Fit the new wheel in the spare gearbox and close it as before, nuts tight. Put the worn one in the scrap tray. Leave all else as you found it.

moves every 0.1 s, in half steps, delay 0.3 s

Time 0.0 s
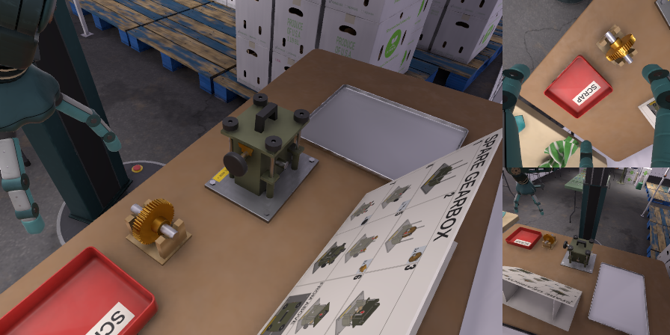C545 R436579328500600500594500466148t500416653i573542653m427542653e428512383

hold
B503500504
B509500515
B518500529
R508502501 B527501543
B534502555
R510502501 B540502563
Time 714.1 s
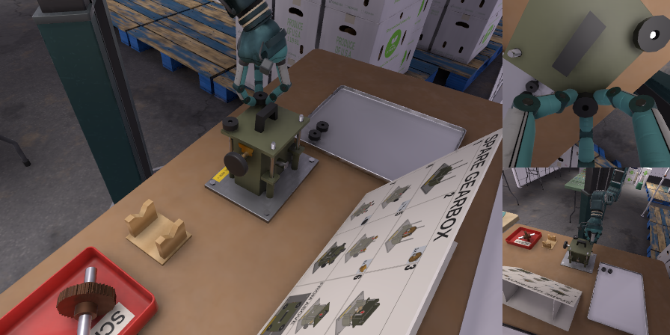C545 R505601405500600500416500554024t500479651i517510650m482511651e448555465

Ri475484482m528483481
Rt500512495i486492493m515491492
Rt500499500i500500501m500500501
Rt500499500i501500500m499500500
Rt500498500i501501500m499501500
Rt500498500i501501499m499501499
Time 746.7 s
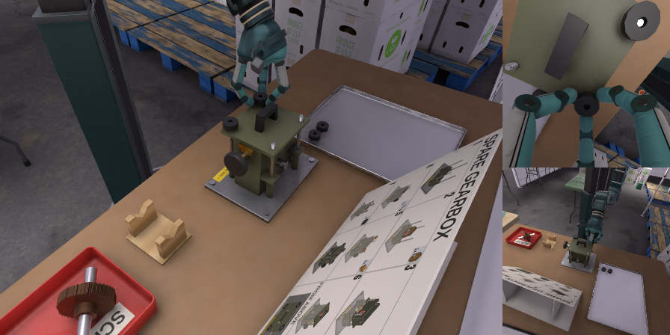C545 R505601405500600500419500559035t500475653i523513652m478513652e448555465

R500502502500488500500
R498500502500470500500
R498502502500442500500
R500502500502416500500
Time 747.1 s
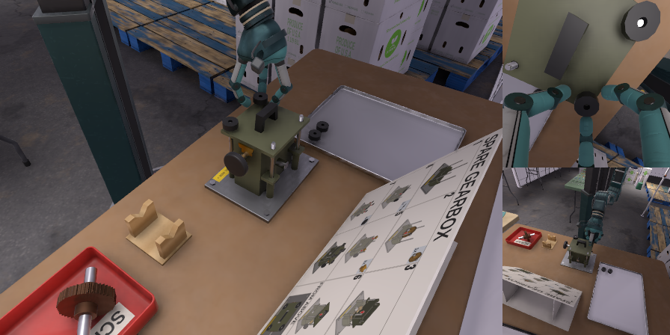C545 R505601405500600500418500558046t500469653i527516652m473516652e448555465

R500500500502404500500
R502500498500402500500
R502500498500402500500
R500498498500410500500
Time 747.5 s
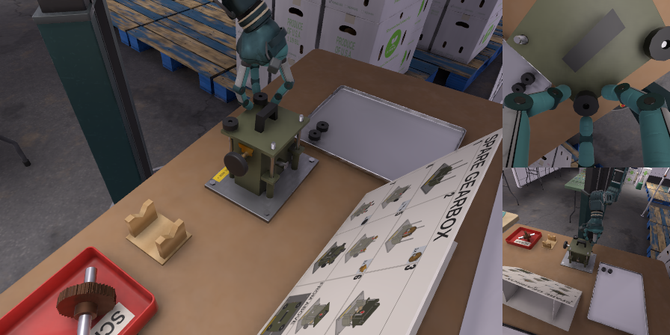C545 R505601406500600500401500512046t500469652i527516652m473516652e450555460

R500498500500444500500
hold
R500500500502498500500
hold
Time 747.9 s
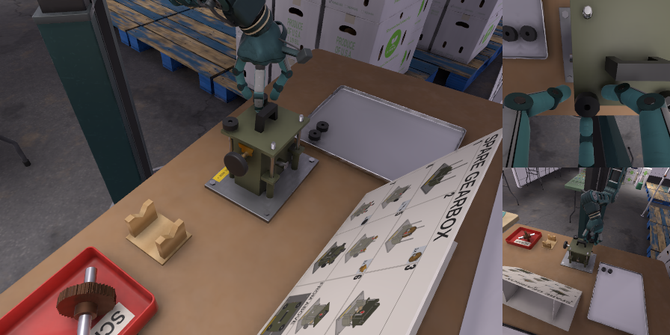C545 R505601406500600499416500446046t500469652i527516652m473516652e455553452

hold
Rt500503500i498499500m502499500
R500500500t500508500i493496500m507496500
Rt500512500i490494500m510494500
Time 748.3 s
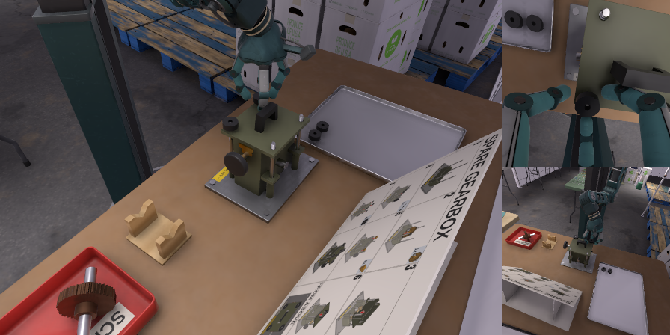C545 R505601406501600500418500443046t500469652i527516652m473516652e456553451

Rt500507500i491495500m510494500
Rt500507498i491495497m508495497
Rt500515493i481489489m517490490
Rt500519490i477486485m521488486
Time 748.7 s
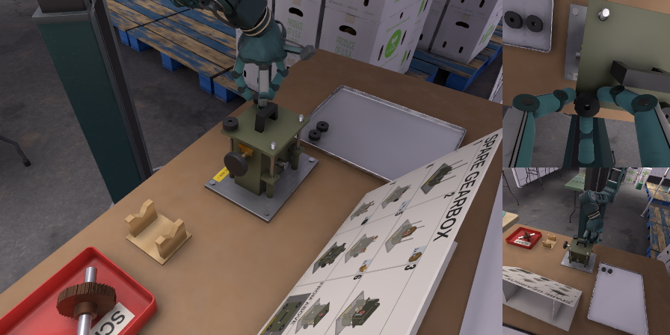C545 R505601406501600500417500444028t500478653i520512653m481511653e456553451

Rt500517491
R498498500500504500500i478487487m520488488
R498498500500534500500
R498498502500566502500t500517491i477487486m521488487
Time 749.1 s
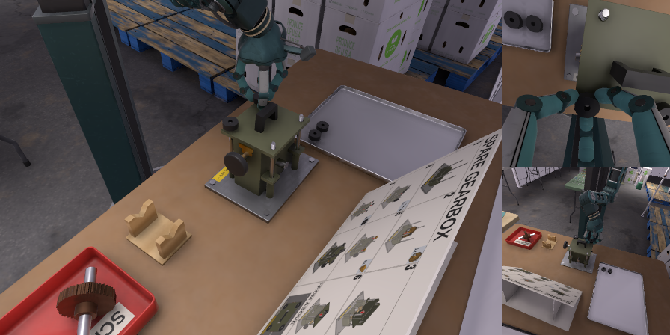C545 R505602406500600500417500444024t500480652i518511652m482510651e456553451

R498498502500578500500t500520489i474485483m524486484
R498498502500580500500t500522487i471483480m527484481
R498498502498582500500t500523487i470483479m528484480
R498498502498582500500
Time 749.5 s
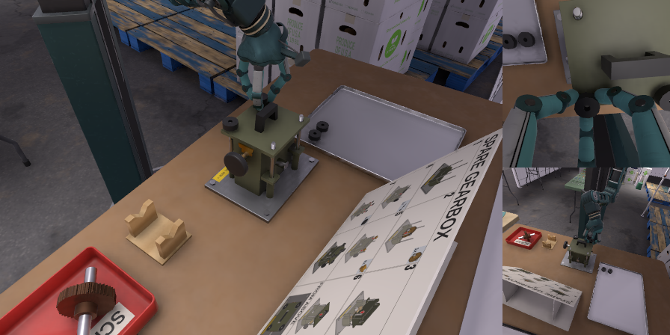C545 R505602406500600500402500481024t500480651i518511652m482510651e452554457

R496498502500582500500
R498498502500576500500
R498498504498548498500
hold
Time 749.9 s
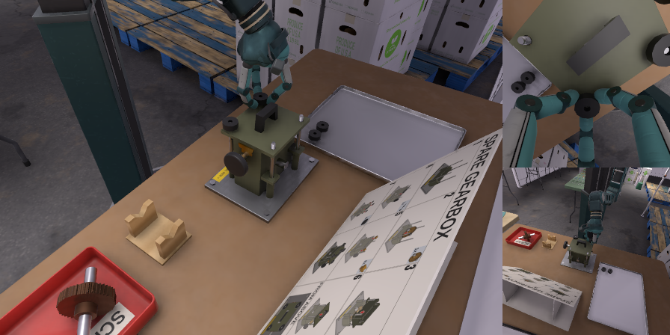C545 R505602405500600501409500541024t500481651i518510652m482510651e449555464

hold
hold
Rt500512495i484491492m515491492
Rt500499500i499500500m501500500
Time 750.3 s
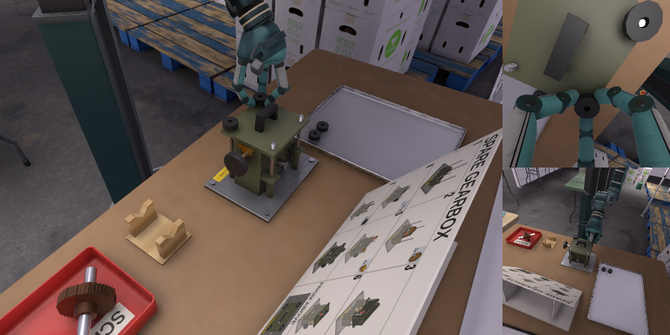C545 R505602405501600500419501559024t500481651i518510652m482510651e447555465

Ri501500500m499500500
Rt500499500i501501500m499501500
Rt500499499i501501499m499501499
Rt500499499i501501499m498501499
Rt500493500i507504500m493504501
R500498500t500491500i507504500
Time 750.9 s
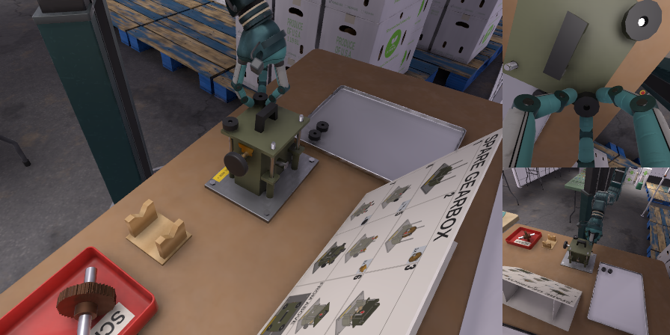C545 R505602406501600500419501559030t500477652i521512652m480511651e447555465

Rt500492501i505503501
Rt500497500
R500500498500494500500
R500500498500480502500t500501500m499501500
R500500500500456502500
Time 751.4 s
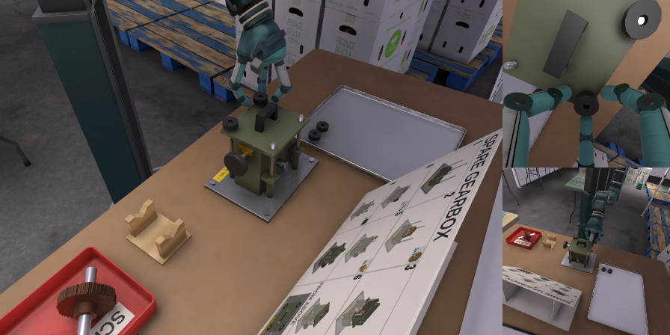C545 R505601406501600500419501559045t500468652i527516652m474515652e447555465

R500500500500428500500
R498502500502410500500
R500500500502404500500
R500500498500402500500
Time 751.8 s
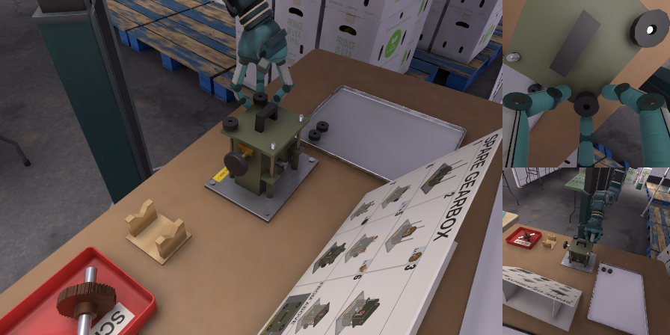C545 R505601406500600500407500537046t500469652i527516653m473515652e449555463

R500500498500402500500
R500500500500424500500
R500500500502464500500
R500500500
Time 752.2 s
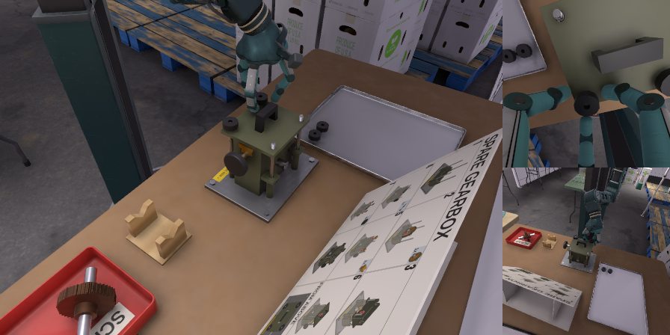C545 R505602406500600499406500466046t500469652i527516653m473516652e454554454

hold
hold
Rt500504501i495497500m505497500
Rt500510501i490494500m510494500
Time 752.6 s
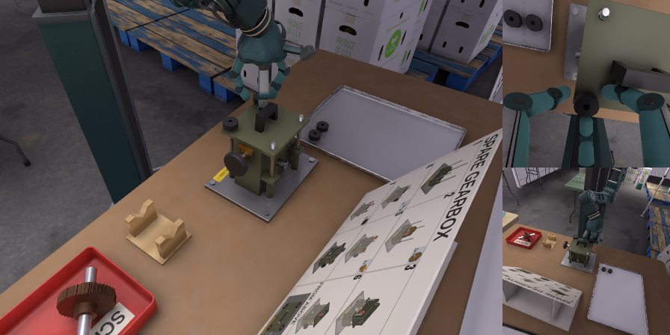C545 R505601406500600500418500443046t500469652i527516653m473516652e456553451

Rt500511500i489494500m510494500
Rt500504498i495497498m505497498
Rt500511495i485492493m514492493
Rt500520490i474485484m525485484
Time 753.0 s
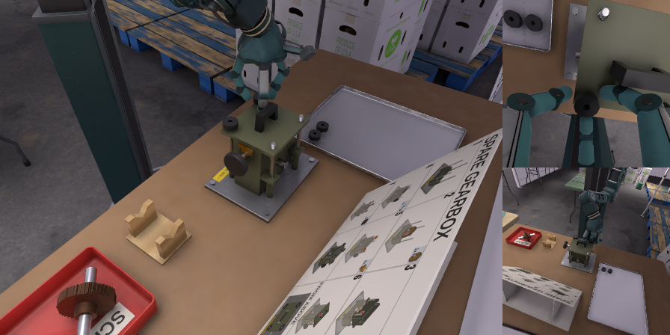C545 R505601406500600500418500443033t500475653i521512653m479512653e456553451

Rt500525487i468482478m531482479
hold
R500498502500518500500
R502498502500552500500m529483480
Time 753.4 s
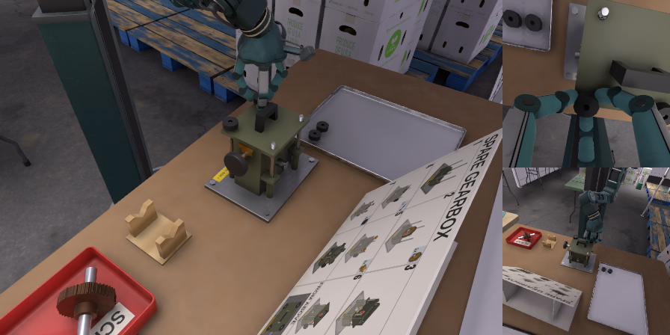C545 R505602406500600500418500443024t500480651i518510652m482510651e456553451

R502498502498574500500
R502498502498580500500
R502498502500582500500
R500496502500582500500
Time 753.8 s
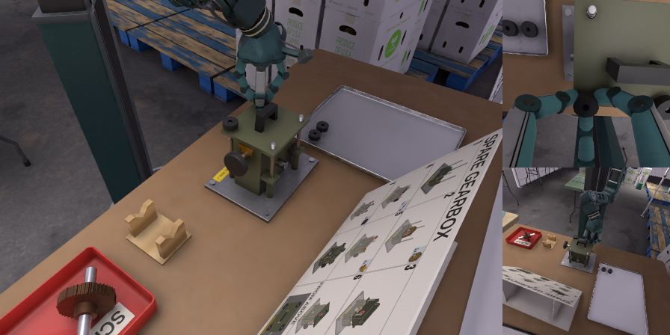C545 R505602406500600500406500466024t500480651i517510652m483510651e453554456

R500496502498582498500
R500496500498582498500
R500496500498562500500
R500496500498530500500
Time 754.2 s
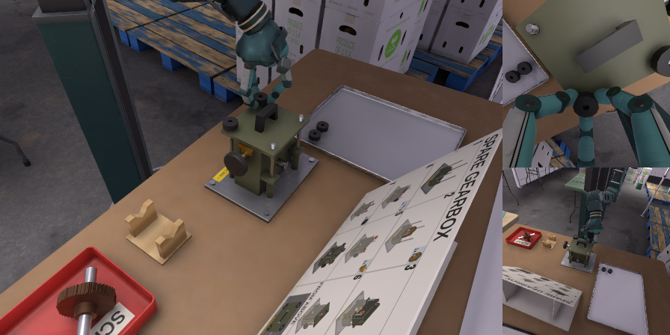C545 R505602406500600501404499527024t500479651i517510652m483510651e449555463

hold
hold
Rt500518491i477486485m522487486
Rt500506497i492495496m508495496
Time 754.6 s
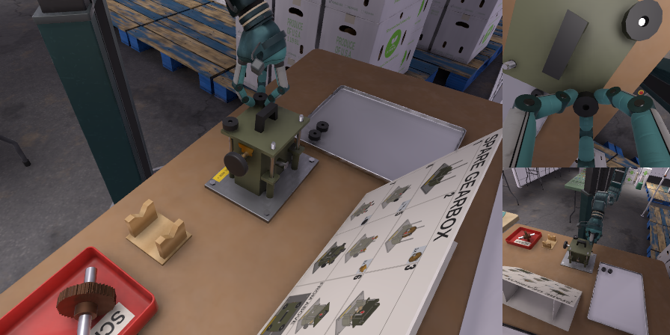C545 R505602406500600500420500559024t500479651i517510652m483510651e447555465

Rt500499500i501500500m499500500
Rt500499500
Rt500499500i501501500m499501500
Rt500498500i501501500m499501500
Rt500494500i505503500m495503500
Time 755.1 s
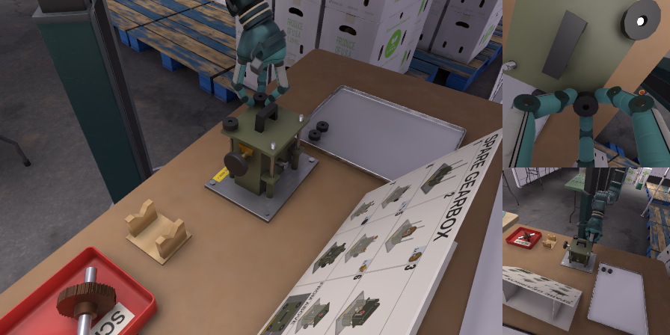C545 R505601406500600500419500559028t500477652i519511652m481511652e447555465

Rt500492500i507504500m492504500
Rm494504500
hold
R500500500500498500500
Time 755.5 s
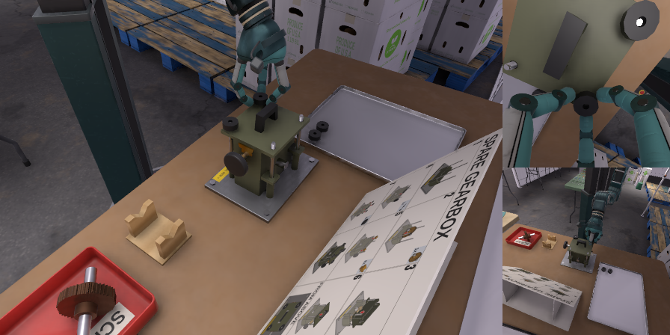C545 R505601406500600500419500559038t500472652i523513652m477513652e447555465

R500500500500488500500
R500502502500470500500
R500502502500442500500t500500501
R500500500502416500500
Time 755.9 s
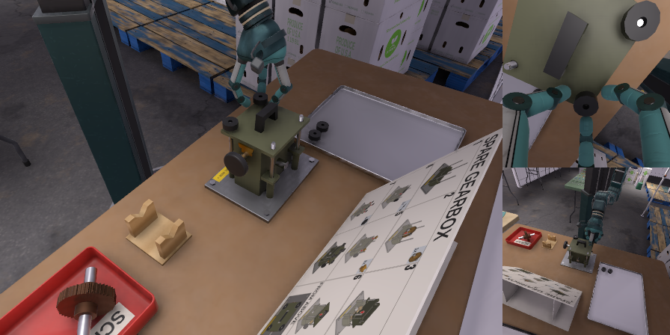C545 R505601406500600500417500556046t500469652i527515652m473516652e448555465

R500500498502404500500
R502500498500402500500
R502500498500402500500
R500500498500410500500
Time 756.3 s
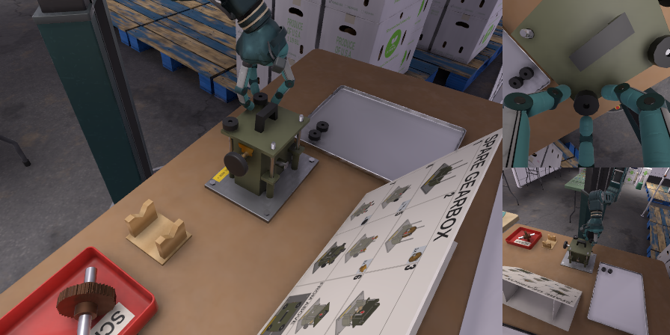C545 R505601406500600500400500502046t500469653i527515652m473516652e450555460

R500498500500446500500
R500498500500482500500
R500500500
hold
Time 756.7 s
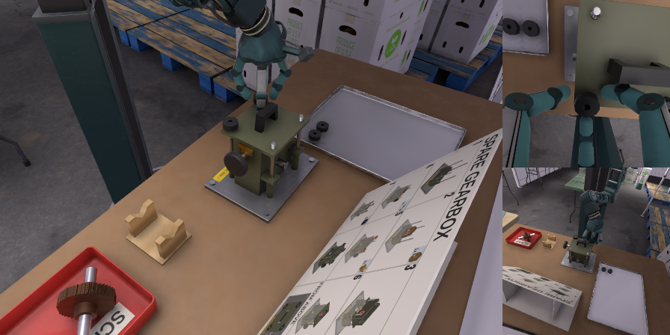C545 R505601406500600499417500444046t500469653i527515652m473516652e455553452

Rt500503500i498499500m502499500
Rt500509500i493496500m506496500
Rt500512500i490494500m510494500
Rt500506500i491495500m509495500
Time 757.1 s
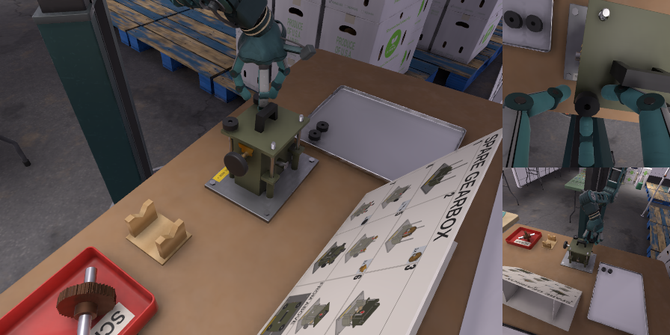C545 R505601406500600500418500443045t500469653i527515652m473515652e456553452

Rt500505500i495497500m504498500
Rt500503499i498499499
Rt500513495i486492493m512493494
Rt500521490i476486485m523487486
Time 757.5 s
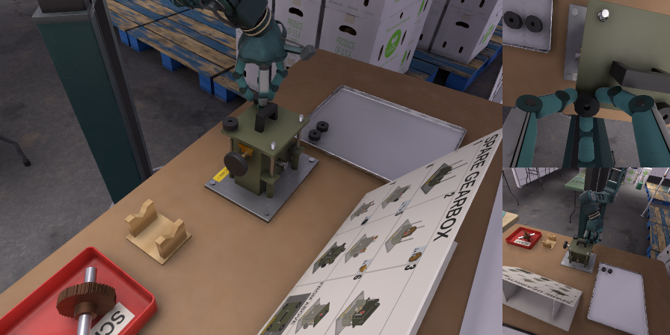C545 R505601406500600500417500444028t500478653i519511653m481511653e456553451

R500500500500504500500t500518491i478487487m521488488
R498500500500534500500i479488488m520489489
R498500500500566500500
R498500500500578500500t500519491i477487486m522487487
R498500500500580500500t500521489i474485483m525485484
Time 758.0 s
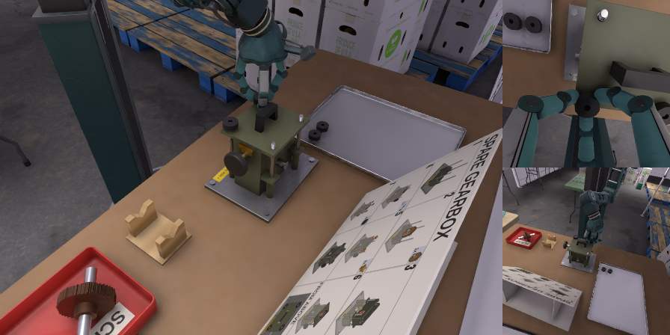C545 R505602406500600500412500453024t500480652i518510652m482510652e455553453

R498500500500582500500t500524487i471483480m528484481
R496500502500582500500
R496498502500582500500
R498498502500576500500i471483480
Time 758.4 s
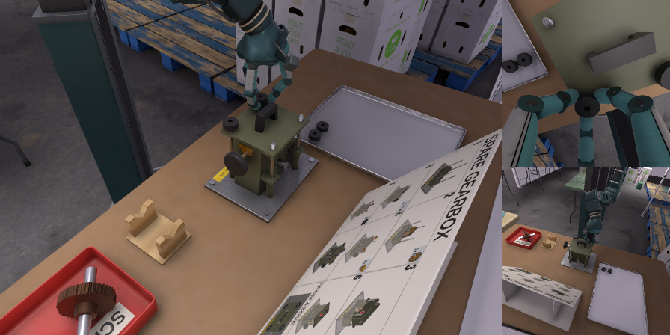C545 R505602405500600500401500512024t500480652i518510652m482510652e450555461

R498498502498546500500
R498498504498516500500
hold
hold
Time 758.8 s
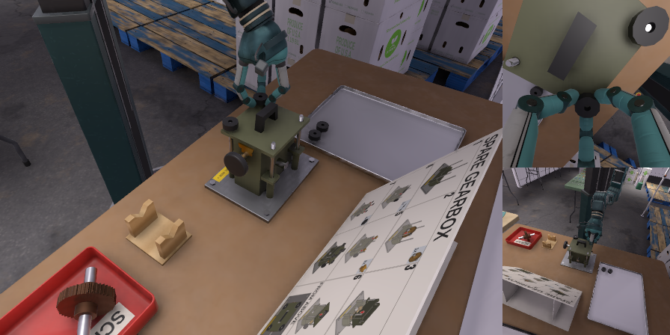C545 R505602405500600500419500558024t500481652i518510652m482510652e448555465

Rt500519491i477487486m522487487
Rt500506497i492495496m508495496
Rt500499500i501500500m499500500
Rt500499500
Rt500499500i501501500m499501500
Rt500499500i501501500m498501500
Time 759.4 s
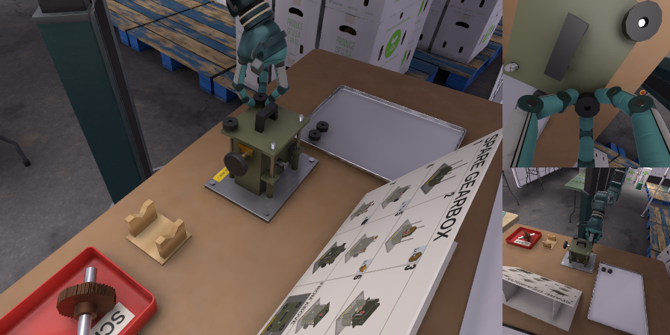C545 R505601406500600500420501560028t500478653i520511653m481511652e447555465

Rt500495500i504502500m495503500
R500500500t500490499i508505499m493504500
Ri506504500
Rt500496499
R500500500500498500500
R500500500500486500500t500501500
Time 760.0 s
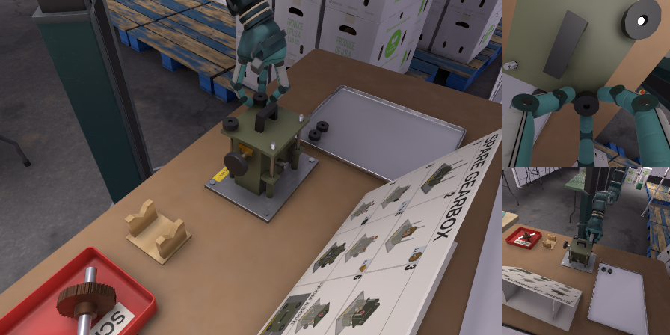C545 R505601406500600500420500559041t500470653i525514652m476514652e448555465

R498500498500470500500
R498500498500442500500
R498500500500416502500
R500500500500406500500
